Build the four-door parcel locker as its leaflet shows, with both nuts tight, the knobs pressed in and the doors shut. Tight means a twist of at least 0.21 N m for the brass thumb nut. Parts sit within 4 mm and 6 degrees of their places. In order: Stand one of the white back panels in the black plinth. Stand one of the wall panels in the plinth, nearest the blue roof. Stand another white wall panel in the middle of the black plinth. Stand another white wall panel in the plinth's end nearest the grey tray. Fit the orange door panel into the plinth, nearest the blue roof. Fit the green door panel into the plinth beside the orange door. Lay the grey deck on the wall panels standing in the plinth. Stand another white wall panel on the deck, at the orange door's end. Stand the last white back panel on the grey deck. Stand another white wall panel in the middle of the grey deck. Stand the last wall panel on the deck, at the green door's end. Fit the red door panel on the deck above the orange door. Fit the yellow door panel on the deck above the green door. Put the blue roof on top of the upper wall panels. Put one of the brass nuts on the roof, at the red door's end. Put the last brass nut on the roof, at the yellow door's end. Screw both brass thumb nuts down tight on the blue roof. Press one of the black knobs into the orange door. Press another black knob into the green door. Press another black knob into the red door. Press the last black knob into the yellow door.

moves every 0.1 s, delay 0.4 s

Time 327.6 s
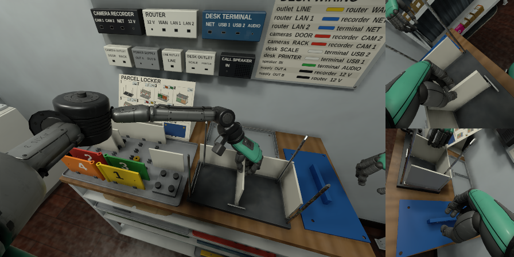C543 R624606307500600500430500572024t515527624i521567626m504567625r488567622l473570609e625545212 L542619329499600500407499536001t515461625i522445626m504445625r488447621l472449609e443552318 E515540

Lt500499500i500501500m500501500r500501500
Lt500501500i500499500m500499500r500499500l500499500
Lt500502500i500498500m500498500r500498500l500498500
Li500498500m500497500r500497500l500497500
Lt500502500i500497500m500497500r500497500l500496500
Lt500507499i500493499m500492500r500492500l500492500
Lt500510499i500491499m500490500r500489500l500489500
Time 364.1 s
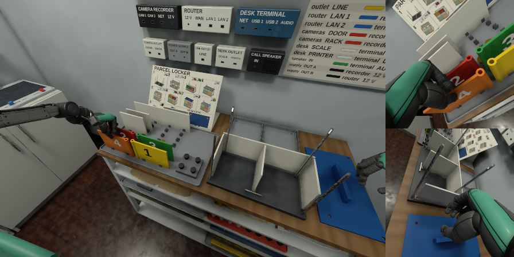C543 R624606307500600500430500572024t515527624i521567626m504567625r488567622l473570609e625545212 L410623380500600500456500410001t515464625i521448626m504448624r487450623l472450609e383540284 E515540

hold
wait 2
L499500500500502500500
L499498500500505500500
L500496500500506500500
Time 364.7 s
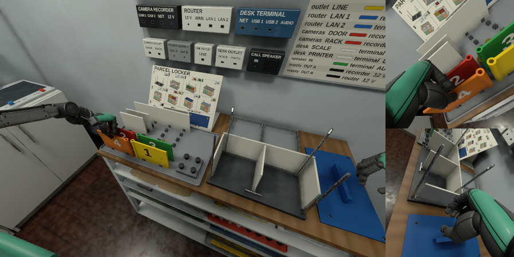C543 R624606307500600500430500572024t515527624i521567626m504567625r488567622l473570609e625545212 L410623379500600500456500410001t515464625i521448626m504448624r487450622l472450609e383540284 E515540

L500493501500506500500
L500490500500505500500
L500488500
L501482500
L500476499
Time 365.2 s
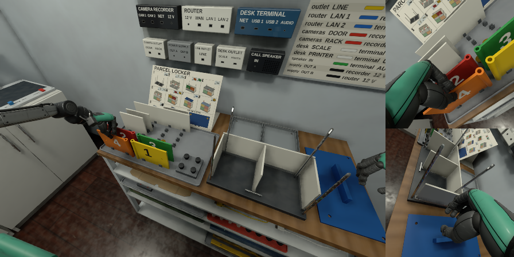C543 R624605307500600500430500572024t515527624i521567626m504567625r488567622l473570609e625545212 L410623379500600500451500413001t515464625i521448626m504448624r487450622l472450609e383541284 E515540

L499468499
L499461499
L500452500
L501446501t500481493i500507497
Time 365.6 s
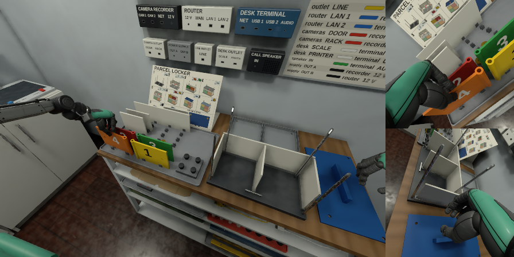C543 R624605307500600500430500572024t515527624i521567626m504567625r488567622l473570609e625545212 L410618379500600500447500415001t515464625i521448626m504448624r487451622l472450609e383540283 E515540

L501444501
L501443500
L500442500
L500441500
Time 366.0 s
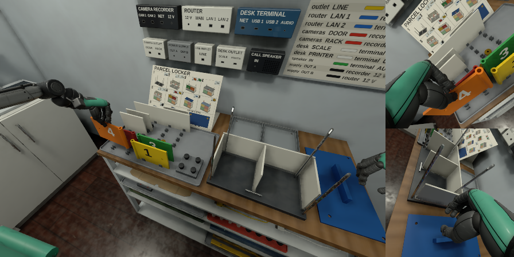C543 R624605307500600500430500572024t515527624i521567626m504567625r488567622l473570609e625545212 L410603379500600500448500415001t516464625i521448626m504448624r487450622l472450609e381538279 E515540

L503443498
L510447496
L523455491
L536465486e502493502
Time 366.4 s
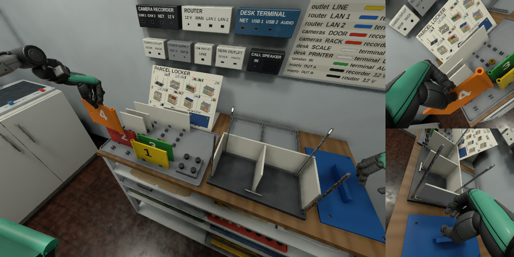C543 R624605307500600500430500572024t515527624i521567626m504567625r488567622l473570609e625545212 L410580379500600500448500415001t515464625i521448626m504448624r487450622l472450609e380535278 E515540

L547479481e501495499
L551490480e501496500
L552498479e502498500
L552499479500500499500
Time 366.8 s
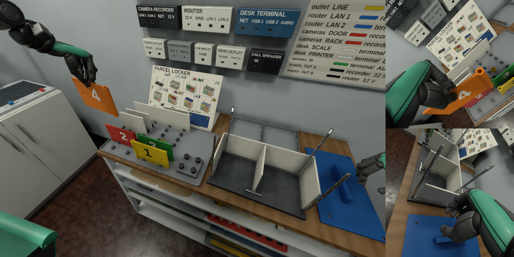C543 R624605307500600500430500572024t515527624i521567626m504567625r488567622l473570609e625545212 L414559378500600500448500415001t515464625i521448626m504448624r487450622l472450609e381532280 E515540

L553500479
L553500479
L552499479
L551498478
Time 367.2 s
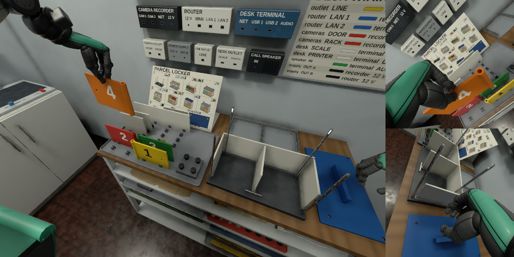C543 R624606307500600500430500572024t515527624i521567626m504567625r488567622l473570609e625545212 L434553370500600500448500415001t515464625i521448626m504448624r487450622l472450609e381531280 E515540

L552498478e512490517
L553499477e515486519
L554499478
L554500478
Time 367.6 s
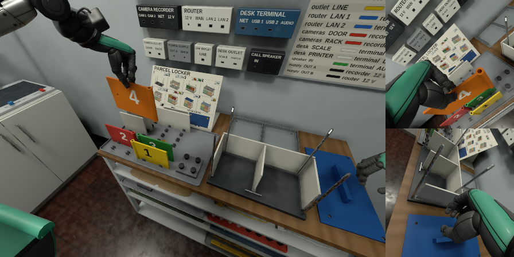C543 R624606307500600500430500572024t515527624i521567626m504567625r488567622l473570609e625545212 L455553361500600500448500415001t515464625i521448626m504448624r487450622l472450609e384529284 E515540

L554500478501500499500
L553499478
L552498478
L552498477e538482523
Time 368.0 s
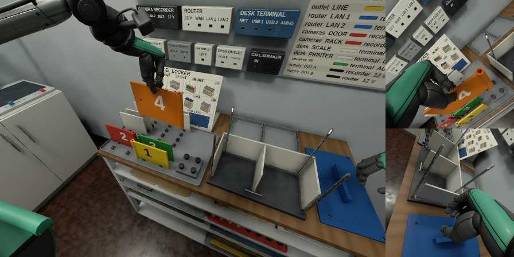C543 R624606307500600500430500572024t515527624i521567626m504567625r488567622l473570609e625545212 L477553352500600500448500415001t515464625i521448626m504448624r487450622l472450609e390524292 E515540

L552499477e542481521
L551500478e544484519
L552500478e547485517
L552500478
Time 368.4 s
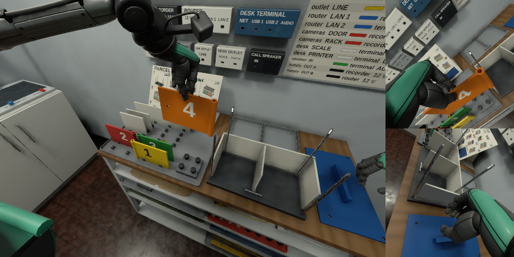C543 R624606307500600500430500572024t515527624i521567626m504567625r488567622l473570609e625545212 L498553343501600501448501415001t515464625i521448626m504448624r487450622l472450609e402519303 E515540

L552498479
L552498480
L552498480
L551500479501499499500e553492499
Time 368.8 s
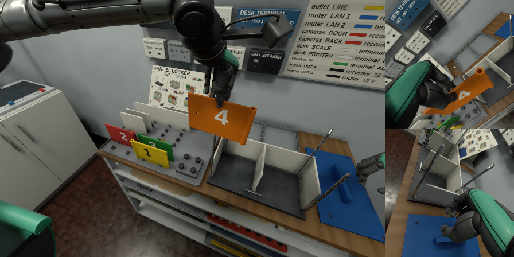C543 R624605307500600500430500572024t515527624i521567626m504567625r488567622l473570609e625545212 L519553334501600501448501415001t515464625i521448626m504448624r487450622l472450609e420512311 E515540

L552500479e553491494
L552498480e553494491
L547498481e548496489
L541499483
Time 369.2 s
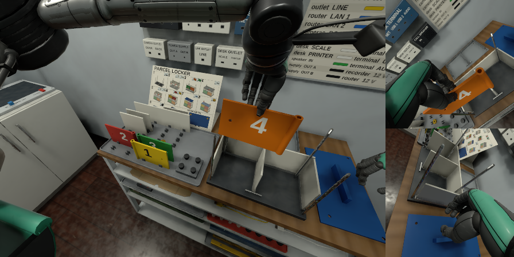C543 R624606307500600500430500572024t515527624i521567626m504567625r488567622l473570609e625545212 L541552325501600501448501415001t515464625i521448626m504448624r487450622l472450609e442509314 E515540

L533500486
L527500488
L520499491
L515499494
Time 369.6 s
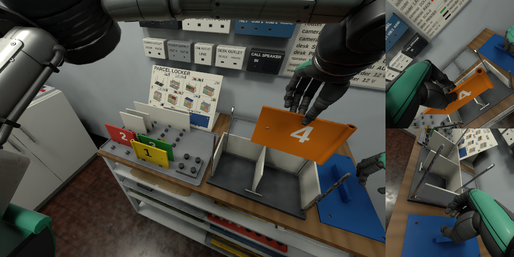C543 R624605307500600500430500572024t515527624i521567626m504567625r488567622l473570609e625545212 L561552317501600502449502414001t515464625i521448626m504448624r487450622l472450609e463506311 E515540

L508499497
hold
hold
Lt499481493i499506497m500502498
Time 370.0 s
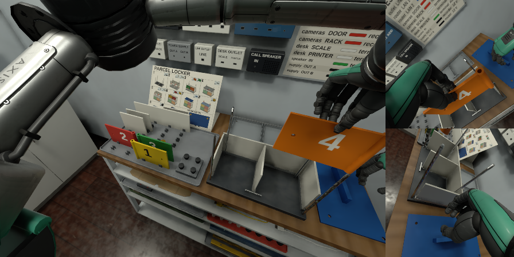C543 R624606307500600500430500572024t515527624i521567626m504567625r488567622l473570609e625545212 L573553312501600502449502414001t515464625i521448626m504448624r487450622l472450609e476507307 E515540

hold
hold
L499501500500499500500
L499502501499497500500
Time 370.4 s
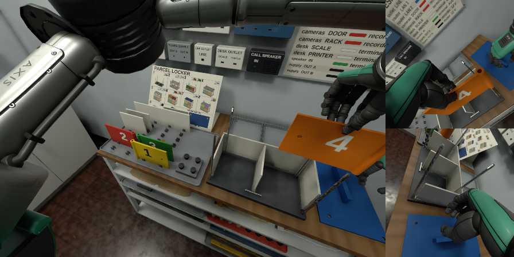C543 R624606307500600500430500572024t515527624i521567626m504567625r488567622l473570609e625545212 L576553311501600502449502414001t515464625i521448626m504448624r487450622l472450609e478507306 E515540

L499504501499496500500
L499504501499496500500
L499504501499497500500
L500503501499497500500
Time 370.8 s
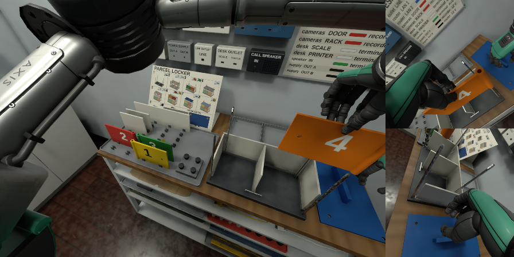C543 R624606307500600500430500572024t515527624i521567626m504567625r488567622l473570609e625545212 L575553311501600502449502414001t515464625i521448626m504448624r487450622l472450609e478507306 E515540

L500504500
L500504500
L499505500
L499505500
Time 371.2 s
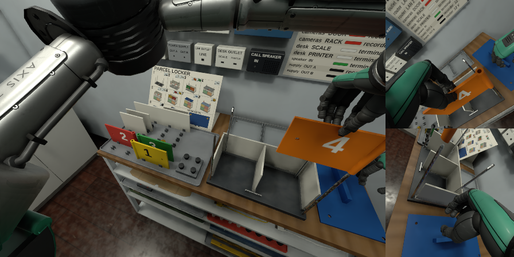C543 R624606307500600500430500572024t515527624i521567626m504567625r488567622l473570609e625545212 L575554311501600500454501411001t515464625i521448626m504448624r487450622l472450609e478508306 E515540

L499505500
L500505500
L500504500
L500504500
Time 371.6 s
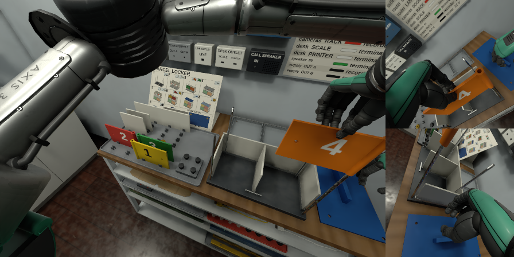C543 R624606307500600500430500572024t515527624i521567626m504567625r488567622l473570609e625545212 L575556312501600500455501411001t515464625i521448626m504448624r487450622l472450609e479508306 E515540

L500504500
L500505500
Li499507497m500501500r501503499
L500501500
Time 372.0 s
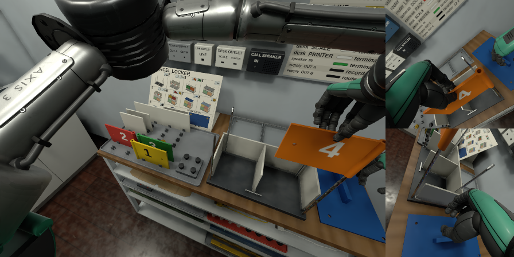C543 R624606307500600500430500572024t515527624i521567626m504567625r488567622l473570609e625545212 L575559312501600500455501411001t515464625i521448626m504448624r487450622l472450609e479509306 E515540

hold
hold
L499506499
L500513499e500514505
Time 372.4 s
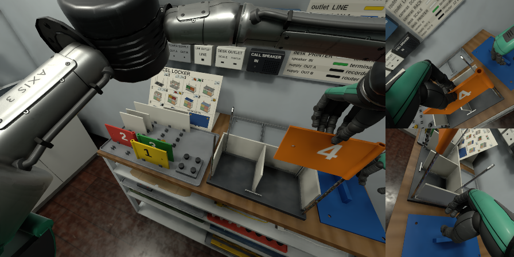C543 R624606307500600500430500572024t515527624i521567626m504567625r488567622l473570609e625545212 L575561312501600500455501411001t515464625i521448626m504448624r487450622l472450609e479510306 E515540

L499520499e501517506
L499524500e501522507
L500529500e503525506
L500534500e503531507
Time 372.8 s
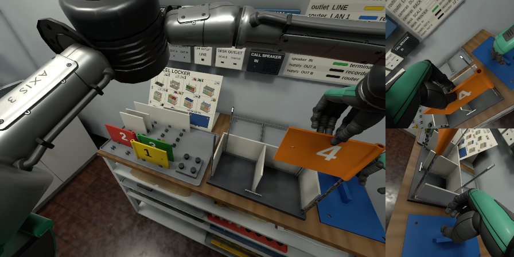C543 R624606307500600500430500572024t515527624i521567626m504567625r488567622l473570609e625545212 L575562312501600500455501411001t514464625i520448626m504447624r487450622l472450609e479511307 E515540

L500537500e501535506
L499538500e500539505
L499540500e500539503
L499540501e501540500
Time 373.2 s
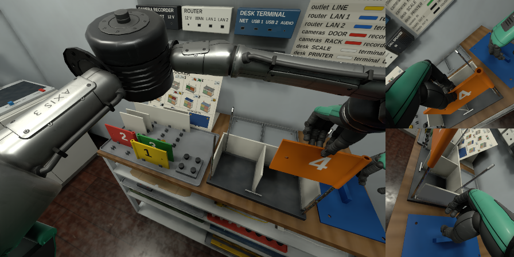C543 R624606307500600500430500572024t515527624i521567626m504567625r488567622l473570609e625545212 L575573311501600500455500411001t514464625i520448626m504447624r487450622l472450609e480519309 E515540

L499542501e499542498
L499540501e500538496
L498539500e498535495
L498537499e498531494
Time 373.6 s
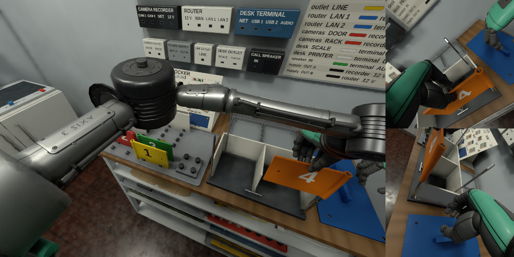C543 R624606307500600500430500572024t515527624i521567626m504567625r488567622l473570609e625545212 L575589312501600500455500411001t514464625i520448626m504447624r487450622l472450609e480534311 E515540

L499532500e498528493
L499526501e499525493
L499519501
L499513501
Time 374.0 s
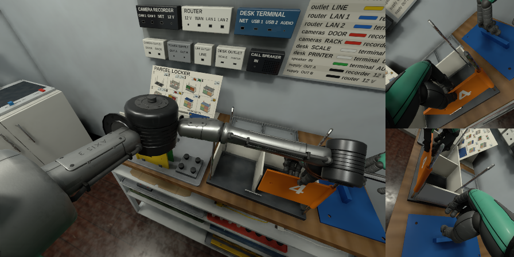C543 R624606307500600500430500572024t515527624i521567626m504567625r488567622l473570609e625545212 L575605311501600500455500411001t514464625i520448626m504447624r487450622l472450609e480550310 E515540

L500509501
L499509501e499510496
L499507501500501500500e498512496
L500504501500502500500e497510497
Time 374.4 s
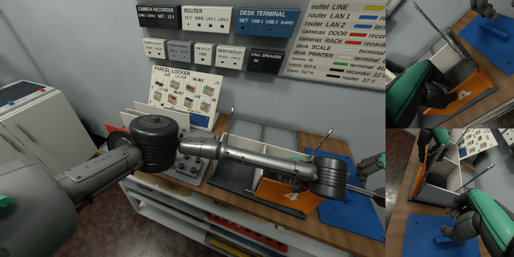C543 R624606307500600500430500572024t515527624i521567626m504567625r488567622l473570609e625545212 L575615311501600500455500411001t514464625i520448626m504447624r487450622l472450609e479560307 E515540

L500502502500503500500
L500501502
hold
hold
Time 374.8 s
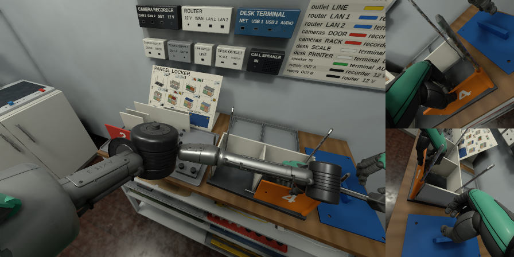C543 R624606307500600500430500572024t515527624i521567626m504567625r488567622l473570609e625545212 L575618312501600500454500411001t514464625i520448626m504447624r487450622l472450609e479563306 E515540

Lt500481493i500506497
hold
Lt500486495i500505498
Lt500495499i500502500m500501500r500501500
Lt500501500i500499500m500499500r500499500l500499500
Lt500501500i500498501m500498500r500498500l500498500
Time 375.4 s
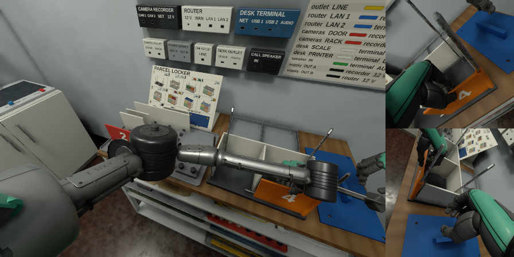C543 R624606307500600500430500572024t515527624i521567626m504567625r488567622l473570609e625545212 L576619312501600500452500412002t515464625i521448626m504448624r487450622l472450609e478565305 E515540

Lt500501500i499497501m500497500r500497500l500497500
Lt500501499i499495501m500497500r500497500l500497500
Lt500504499i499493499m500494500r500493500l500494500
Lt500509499i500492498m500489500r501490499l500486500
Lt500507500i501488500m500490501r500486500l500489500
L500500500t500503500i501491500r500491500l500491500
Lr500495500l501495500
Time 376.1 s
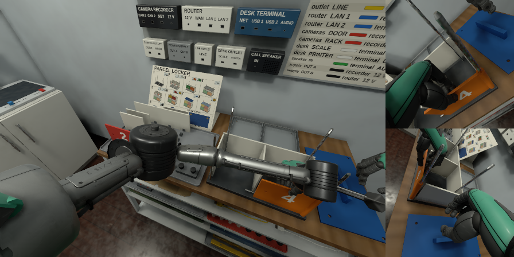C543 R624606307500600500430500572024t515527624i521567626m504567625r488567622l473570609e625545212 L576619312501600500452500412007t515467625i520445627m504445624r487447622l472447609e478564306 E515540

Li501499499
hold
hold
hold
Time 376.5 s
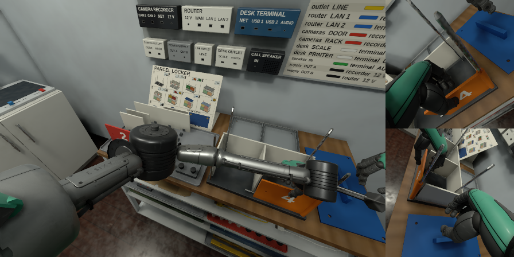C543 R624606307500600500430500572024t515527624i521567626m504567625r488567622l473570609e625545212 L576619312501600500452500412025t515474624i520434626m504434625r487434622l472434609e478564306 E515540

hold
L500499500
L500494500
L499487500
L499477500
L500468500
L501459500e502480507
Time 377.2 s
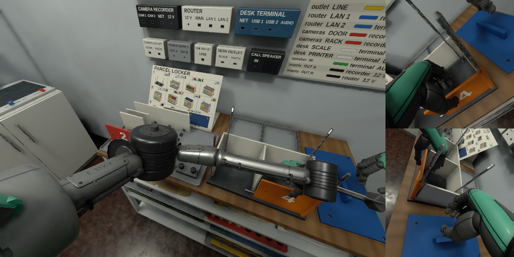C543 R624606307500600500430500572024t515527624i521567626m504567625r488567622l473570609e625545212 L576619312501600500452500412025t515473624i521433625m504434625r488433622l473431609e478565306 E515540

L500452499500501500500e502468510
L499448500e502458511
L499447500e502456509
L499451500e502457506
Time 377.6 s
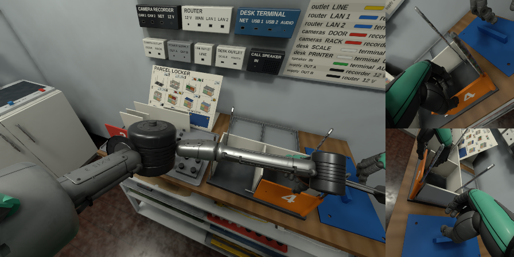C543 R624606307500600500430500572024t515527624i521567626m504567625r488567622l473570609e625545212 L576611312501600500452501412025t515473624i521433625m504433625r488432622l473431609e478562307 E515540

L500456499e501458503
L499463499e500461501
L499472500e498468500
L499485500
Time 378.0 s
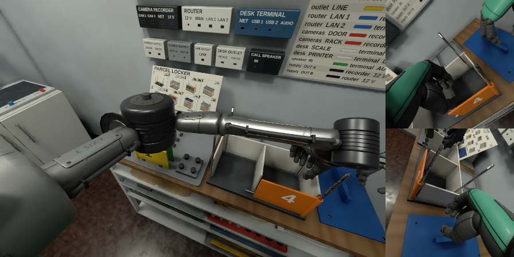C543 R624606307500600500430500572024t515527624i521567626m504567625r488567622l473570609e625545212 L575591312502600500452501412025t515473624i521433625m504433625r488432622l473431609e479547311 E515540

hold
L500499500
hold
L498500501
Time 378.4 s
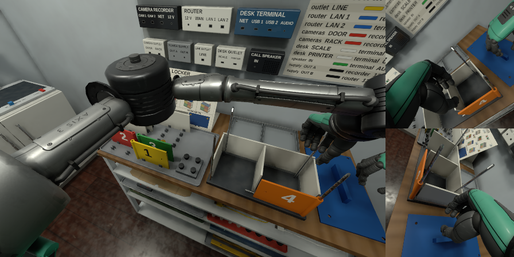C543 R624606307500600500430500572024t515527624i521567626m504567625r488567622l473570609e625545212 L575575312502600500452501413025t515473624i521433625m504433625r488432622l473431609e479532312 E515540

L491501504
L482502509
L471503515
L463504519e464501513
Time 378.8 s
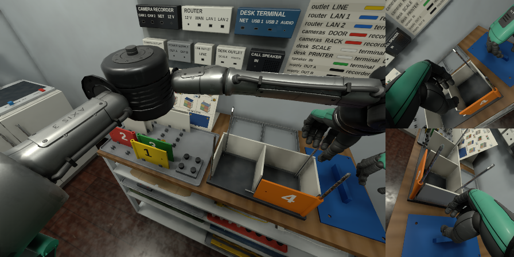C543 R624606307500600500430500572024t515527624i521567626m504567625r488567622l473570609e625545212 L575574312501600500452500413025t515473624i521433625m504433625r488432622l473431609e479530311 E515540

L456504522e455501513
L451503524e449501511
L449503525
L449503526500500501500
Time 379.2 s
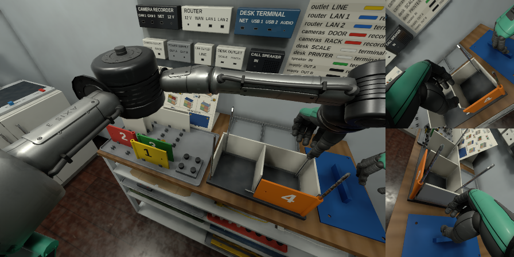C543 R624606307500600500430500572024t515527624i521567626m504567625r488567622l473570609e625545212 L569575316502600500451501413025t515473624i521433625m504433625r488432622l473431609e472531315 E515540

L450503526
L450503526
L449504525e448503492
L447503524e447500487
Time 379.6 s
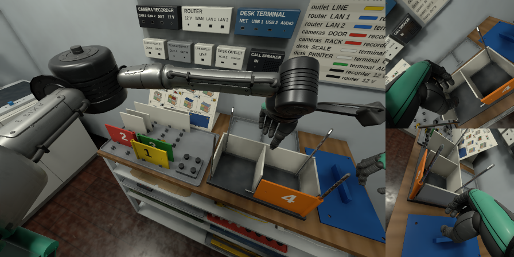C543 R624606307500600500430500572024t515527624i521567626m504567625r488567622l473570609e625545212 L550576325502600500451501413025t515473624i521433625m504433625r488432622l473431609e452532319 E515540

L446504524e448501483
L447503524
L448506525
L449505526
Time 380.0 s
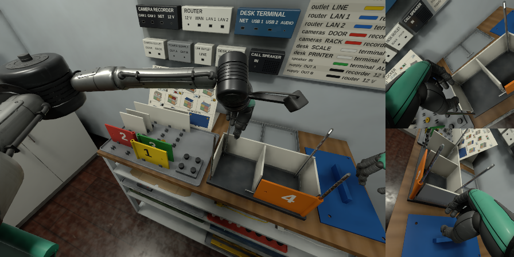C543 R624605307500600500430500572024t515527624i521567626m504567625r488567622l473570609e625545212 L529578336501600500451501413025t515473624i521433625m504433625r488432622l473431609e430534318 E515540

L448505527
L447504527500500501500
L448503526
L449503525
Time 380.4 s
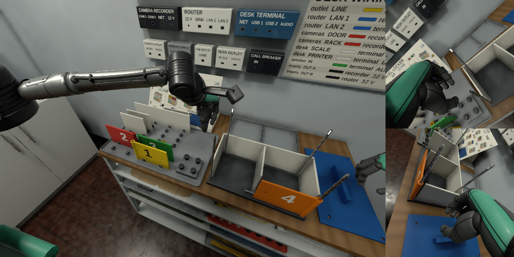C542 R624606307500600500430500572024t515527624i521567626m504567625r488567622l473570609e625546213 L508580346501600500451501413025t515473624i521433625m504433625r488432622l473431609e410536310 E515540

L449504525
L449506525
L452513524
L457523522
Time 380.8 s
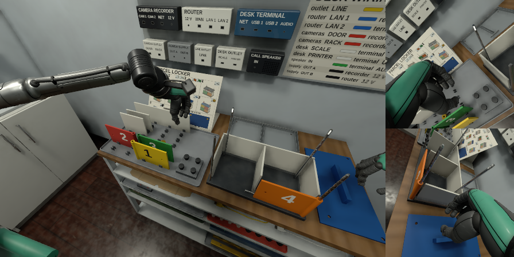C542 R624606307500600500430500572024t515527624i521567626m504567625r488567622l473570609e625546212 L487582357501600500451500413025t515473624i521433625m504433625r488432622l473431609e396537300 E515540

L468536517
L480546511e499504499
L491549505e501507501
L497545502e503510503
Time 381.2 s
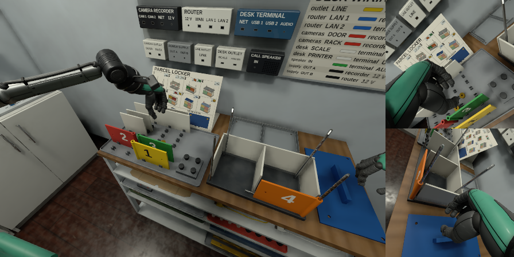C542 R624606307500600500430500572024t515527624i521567626m504567625r488567622l473570609e625546212 L466585367501600500451500413025t515473624i521433625m504433625r488432622l473431609e388538292 E515540

L500539499e504509504
L500532500
L501524500
L500517500
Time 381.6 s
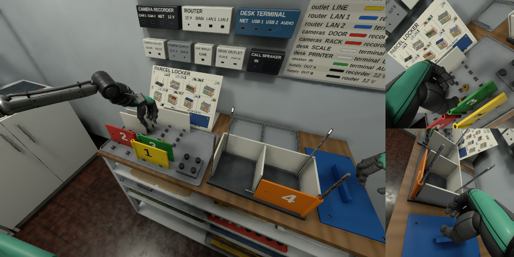C543 R624606307500600500430500572024t515527624i521567626m504567625r488567622l473570609e625545212 L457601372500600500451500413025t515473624i521433625m504433625r488432622l473431609e387540290 E515540

L500509499
L500503499
hold
hold
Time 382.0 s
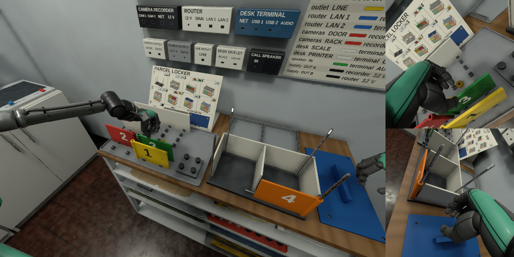C543 R624606307500600500430500572024t515527624i521567626m504567625r488567622l473570609e625545212 L456615372500600500451500413025t515473624i521433625m504433625r488432622l473431609e389543292 E515540

hold
hold
hold
L500499501
hold
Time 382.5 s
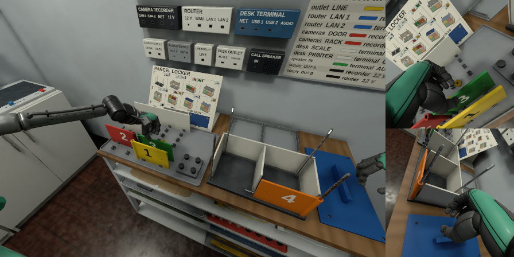C543 R624606307500600500430500572024t515527624i521567626m504567625r488567622l473570609e625545212 L457618372500600500451500413025t515473624i521433625m504433625r488432622l473431609e389544292 E515540

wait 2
L500505499
L499510499
L499513499
L498512499
L498511499
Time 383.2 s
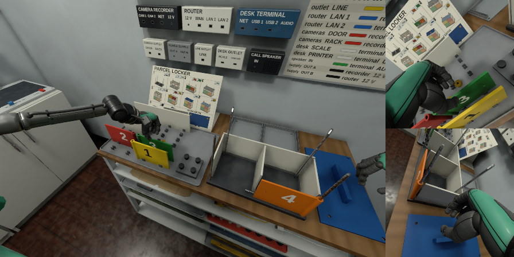C543 R624606307500600500430500572024t515527624i521567626m504567625r488567622l473570609e625545212 L457617373500600500451500413025t515473624i521433625m504433625r488432622l473431609e389544292 E515540

L498508500
L499505500
hold
hold
